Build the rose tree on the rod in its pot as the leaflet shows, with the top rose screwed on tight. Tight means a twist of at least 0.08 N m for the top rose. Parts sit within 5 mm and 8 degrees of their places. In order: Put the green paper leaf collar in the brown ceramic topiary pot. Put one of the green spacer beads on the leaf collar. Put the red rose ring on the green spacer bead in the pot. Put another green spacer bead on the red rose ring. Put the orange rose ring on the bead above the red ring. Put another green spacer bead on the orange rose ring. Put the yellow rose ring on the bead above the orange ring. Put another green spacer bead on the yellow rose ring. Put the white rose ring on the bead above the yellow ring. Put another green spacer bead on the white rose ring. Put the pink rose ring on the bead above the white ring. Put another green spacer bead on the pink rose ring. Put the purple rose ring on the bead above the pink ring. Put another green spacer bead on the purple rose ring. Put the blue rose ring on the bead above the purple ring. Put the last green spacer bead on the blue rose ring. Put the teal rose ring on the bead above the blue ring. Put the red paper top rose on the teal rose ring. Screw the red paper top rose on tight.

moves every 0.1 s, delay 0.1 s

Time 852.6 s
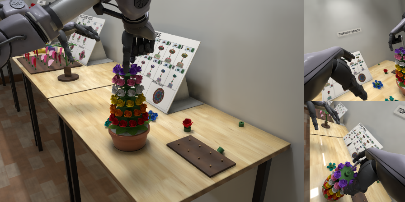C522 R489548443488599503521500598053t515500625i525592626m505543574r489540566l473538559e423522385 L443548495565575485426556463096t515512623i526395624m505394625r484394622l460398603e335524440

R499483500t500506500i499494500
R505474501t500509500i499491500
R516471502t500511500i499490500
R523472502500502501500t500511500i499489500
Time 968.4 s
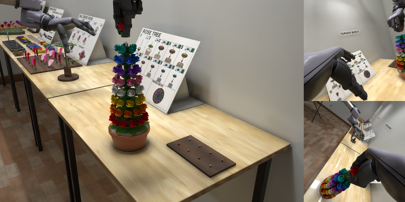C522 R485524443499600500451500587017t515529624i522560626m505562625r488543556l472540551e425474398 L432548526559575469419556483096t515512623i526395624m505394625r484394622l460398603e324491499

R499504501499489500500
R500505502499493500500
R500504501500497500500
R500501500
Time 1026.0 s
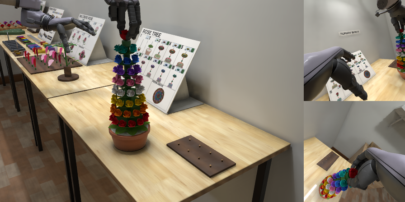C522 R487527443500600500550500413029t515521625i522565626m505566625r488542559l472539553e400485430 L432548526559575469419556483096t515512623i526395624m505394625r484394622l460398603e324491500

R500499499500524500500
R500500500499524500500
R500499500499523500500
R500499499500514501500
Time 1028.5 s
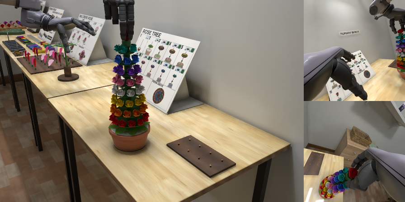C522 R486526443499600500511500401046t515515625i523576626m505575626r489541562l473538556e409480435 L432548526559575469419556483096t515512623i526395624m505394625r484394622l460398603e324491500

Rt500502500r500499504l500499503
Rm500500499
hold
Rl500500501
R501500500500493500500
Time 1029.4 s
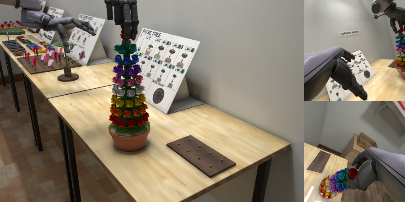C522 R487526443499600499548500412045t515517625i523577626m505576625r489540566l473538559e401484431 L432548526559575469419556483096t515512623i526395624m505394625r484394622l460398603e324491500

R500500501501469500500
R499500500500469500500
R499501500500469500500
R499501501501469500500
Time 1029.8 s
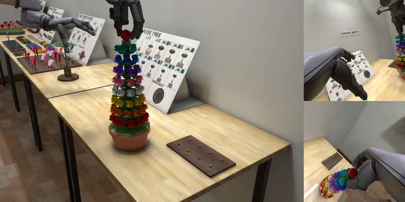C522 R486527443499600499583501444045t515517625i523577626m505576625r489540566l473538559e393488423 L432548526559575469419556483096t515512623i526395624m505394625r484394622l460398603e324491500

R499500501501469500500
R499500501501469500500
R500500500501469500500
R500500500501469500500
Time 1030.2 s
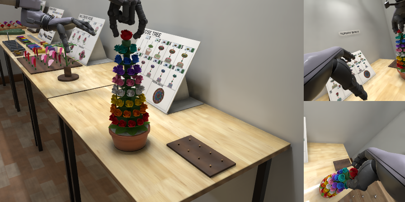C522 R486527444499600499599501488045t515517625i523577626m505576625r489540566l473538559e389490412 L432548526559575469419556483096t515512623i526395624m505394625r484394622l460398603e324491500

R500500500501469500500
R499500500501469500500
R499499500501469500500
R499500499501469501500
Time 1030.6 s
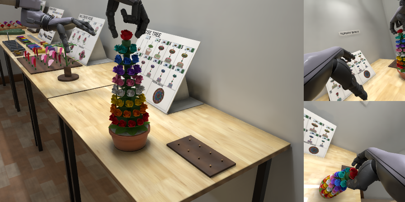C522 R486526444500600499593500536045t515517625i523577626m505576625r489540566l473538559e392489399 L432548526559575469419556483096t515512623i526395624m505394625r484394622l460398603e324491500

R500500499501470501500
R499500499501469501500
R499501499501469501500
R500501500500469501500
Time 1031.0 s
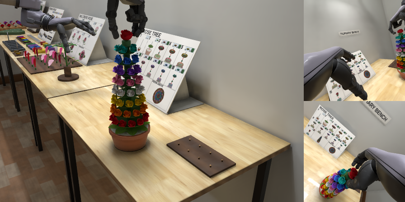C522 R485527444500600499566501575045t515517625i523577626m505576625r489540566l473538559e399485388 L432548526559575469419556483096t515512623i526395624m505394625r484394622l460398603e324491500

R500500500500469501500
R500499500501469501500
R500500498501469501500
R500500498500469501500
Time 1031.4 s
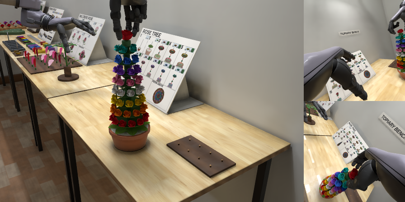C522 R485527444500600499530501595045t515517625i523577626m505576625r489540566l473538559e409480385 L432548526559575469419556483096t515512623i526395624m505394625r484394622l460398603e324491500

R499500499500469501500
R499500499500469502500
R500500499500468501500
R500499499500468501500
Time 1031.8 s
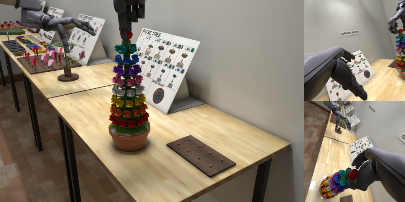C522 R485527443500600499483501599045t515517625i523577626m505576625r489540566l473538559e419477391 L432548526559575469419556483096t515512623i526395624m505394625r484394622l460398603e324491499

R500500499500469501500
R500500499500469501500
R500499500499469501500
R500499501499476501500
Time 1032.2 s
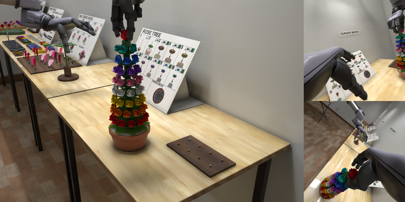C522 R485527443500600500439500579045t515517625i523577626m505576625r489540566l473538559e428473404 L432548526559575469419556483096t515512623i526395624m505394625r484394622l460398603e324491499

R500499500499489501500
R499500499499497500500
hold
hold
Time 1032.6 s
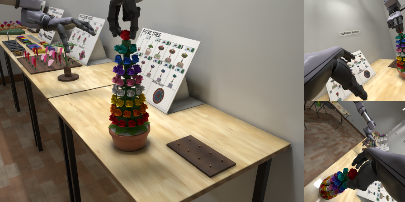C522 R485526443500600500427500568045t515517625i523577626m505576625r489540566l473538559e429472407 L432548526559575469419556483096t515512623i526395624m505394625r484394622l460398603e324491500

hold
hold
R501501500
hold
hold
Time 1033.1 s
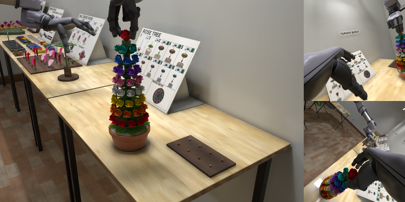C522 R485527443500600499427500569045t515517625i523577626m505576625r489540566l473538559e429471407 L432548526559575469419556483096t515512623i526395624m505394625r484394622l460398603e324491500

hold
Rt500502500i500497499m500499500
R499500499t500505500i499493499m500495500
Rt500505500
Rt500505500m500495500
Rt500500499i500496500m500495500
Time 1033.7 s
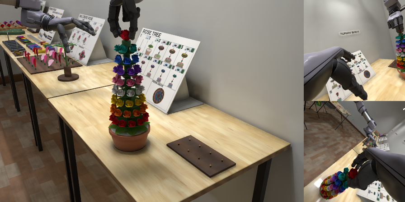C522 R485527443500600499427500569036t515521625i523571625m505572625r489540566l473538559e429472407 L432548526559575469419556483096t515512623i526395624m505394625r484394622l460398603e324491500

Rt500499499
Rt500499500i500497500m500495500
Ri500496500m500501500
Rm500501500
Ri500499500
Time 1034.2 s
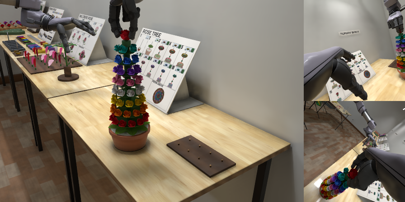C522 R485527443500600499427500569031t515521624i522567625m505568625r489540565l473538559e429472407 L432548526559575469419556483096t515512623i526395624m505394625r484394622l460398603e324491500

Rt500505499m500497499l500500499
Rt500506499m500496499r500500498l500500498
Rr500500497l500500497
Ri500498500
R500500500500502500500r500500497l500501498
R500500501500511500500i500497499r500501498l500501498
R500500501500520500500r500501498
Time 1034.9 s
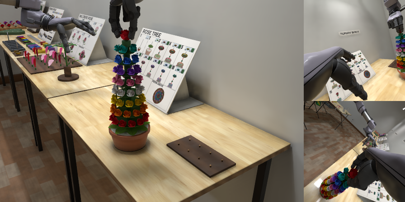C522 R485527443500600499430500571031t515521624i522566625m505567625r489540562l473538556e428472405 L432548526559575469419556483096t515512623i526395624m505394625r484394622l460398603e324491500

R500500501500524500500t501505499i500498499r500501498
R500499501500525500500l500500499
R500499501501525500500t501506500m500497500
R500500500501524500500m500496499
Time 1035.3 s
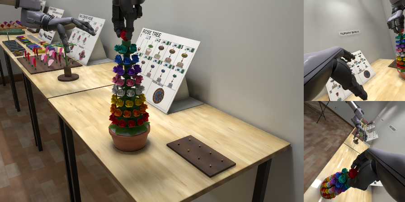C522 R485527443499600499460501592031t515521624i522566625m505567625r488541560l473538554e422476395 L432548526559575469419556483096t515512623i526395624m505394625r484394622l460398603e324491500

R500500500500524499500t500507499i500497500r500500499l500501499
R501501501500525499500t500507499m500495499
R501501501500525500500i500496499r500501498l500501499
R501500501500525500500t501507499l500500499
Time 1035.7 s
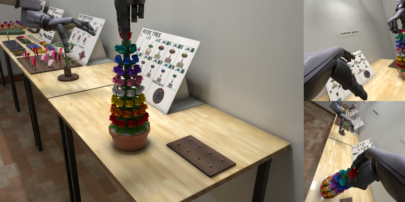C522 R485527444499600499497501600030t515522625i522566625m505567626r488541559l472539553e414478387 L432548526559575469419556483096t515512623i526395624m505394625r484394622l460398603e324491500

R501500501500525499500
R501500501500525499500
R501500501500525500500
R501500501500525500500
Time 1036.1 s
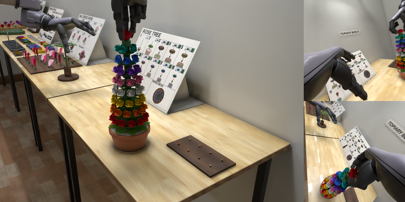C522 R485527444499600499539501592030t515522625i522566625m505566626r488542558l472539552e406482385 L432548526559575469419556483096t515512623i526395624m505394625r484394622l460398603e324491500

R501501501500525499500
R501501501500525499500
R501500500500524500500
R501500500500524500500
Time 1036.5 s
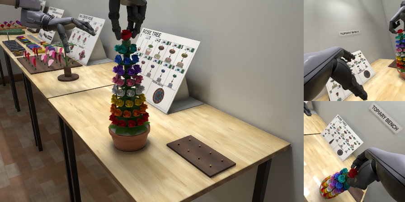C522 R486527444499600500567501574029t515521625i522565625m505566626r488542558l472539552e398486389 L432548526559575469419556483096t515512623i526395624m505394625r484394622l460398603e324491500

R501500500499525499500
R501500500499525499500
R501500500499525500500
R501500499499525500500
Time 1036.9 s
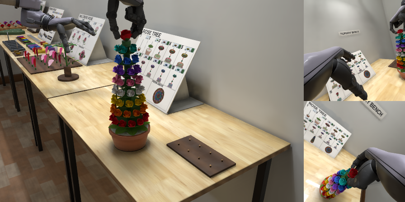C522 R486527444499600500590501544029t515521625i522565625m505566626r488542558l472539552e392489398 L432548526559575469419556483096t515512623i526395624m505394625r484394622l460398603e324491500

R501500499500525500500
R501500499500525500500
R501500499499525500500
R501500499499525499500
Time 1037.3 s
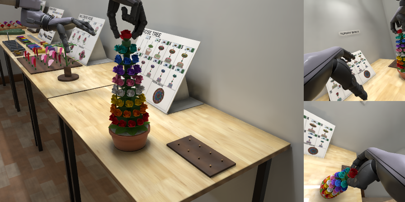C522 R486527444499600501600501506029t515521625i522565625m505566626r488542558l472539552e390490408 L432548526559575469419556483096t515512623i526395624m505394625r484394622l460398603e324491500

R500499499499524499500
R500499499499524500500t500508499i500498500m500496498
R500500499499525500500
R500500499499524500500
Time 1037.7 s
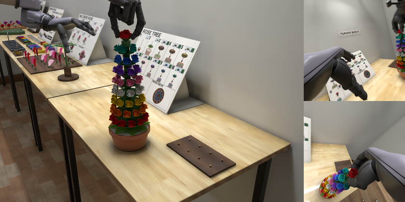C522 R486527443500600500593500464029t515522625i522566625m505567626r488542558l472539552e390490417 L432548526559575469419556483096t515512623i526395624m505394625r484394622l460398603e324491500

R500500500499524500500
R501500499500525500500
R500500499500525500500
R500500499499525500500
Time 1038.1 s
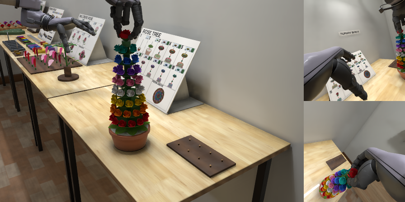C522 R487527443500600500573500432029t515522625i522566625m505567625r488542558l472539552e395487425 L432548526559575469419556483096t515512623i526395624m505394625r484394622l460398603e324491500

R500500499499525500500
R500500499500525501500
R500500499500524501500
R500500499499525500500
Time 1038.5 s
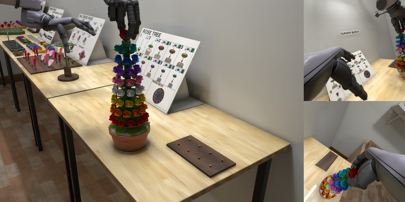C522 R487527443499600500546501411029t515522625i522566625m505567625r488542558l472539552e402484431 L432548526559575469419556483096t515512623i526395624m505394625r484394622l460398603e324491499

R500500499499525500500
R499500499500523500500
R499500499500513500500
R500500499500504501500t499505498
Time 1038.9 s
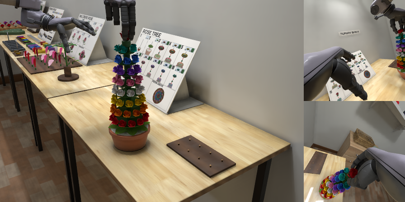C522 R487527443500600500512500401029t515522625i522566625m505567625r488542558l472539552e409480435 L432548526559575469419556483096t515512623i526395624m505394625r484394622l460398603e324491500

Rt499504499i500498500m500496499r500500501
Rl500500501
Rt500504500i500499500m500498499
Rt500502500i500500499m500499500
Rt500501500m500501500r500500499l500500499
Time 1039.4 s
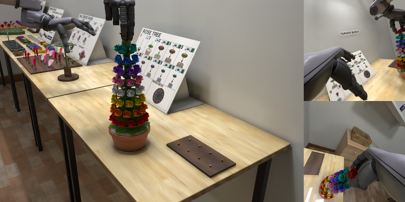C522 R487527443499600500512500401031t515521625i522566625m505567626r488542558l472539553e409480435 L432548526559575469419556483096t515512623i526395624m505394625r484394622l460398603e324491500

Rt500499500i500501500l500500499
Rm500501500
Rt500499500i500502501m500501500
Rt500497500i500503500m500503500
Rt500493500i501508500m500509500r500499502l500499502
Rt500495500i501508500r500499505l500499504
Rt500498500r500499505l500499505
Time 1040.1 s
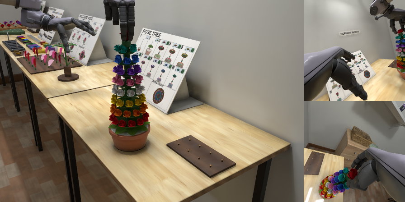C522 R487527442499600500512500401046t515514625i523575626m505576626r488541561l473538555e409480435 L432548526559575469419556483096t515512623i526395624m505394625r484394622l460398603e324491500

Rt500502500r500499505l500499504
Rt500503500r500499504l500499503
hold
Rl500500501
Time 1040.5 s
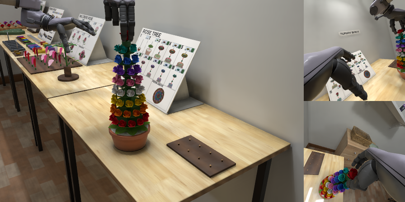C522 R487527442499600500512500401044t515517625i523576626m505577626r489540565l473537559e409480435 L432548526559575469419556483096t515512623i526395624m505394625r484394622l460398603e324491500

R500500500500498500500
R500499501500487500500
R500499501500475500500
R499500501500470500500
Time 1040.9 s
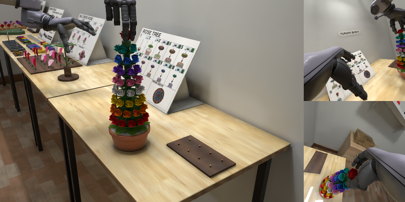C522 R487527443499600500531500405044t515517625i523576626m505577626r489540566l473537559e405482433 L432548526559575469419556483096t515512623i526395624m505394625r484394622l460398603e324491500

R499500501500468500500
R500500501500469500500
R499500501501469499500
R499500501501469499500
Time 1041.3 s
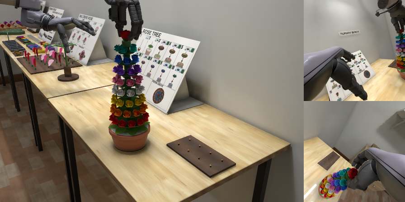C522 R486527443499600500576500435044t515517625i523576626m505577626r489540566l473537559e396487426 L432548526559575469419556483096t515512623i526395624m505394625r484394622l460398603e324491500

R499500500500468500500
R500500500500469500500
R500500501501469500500
R499500501501469500500
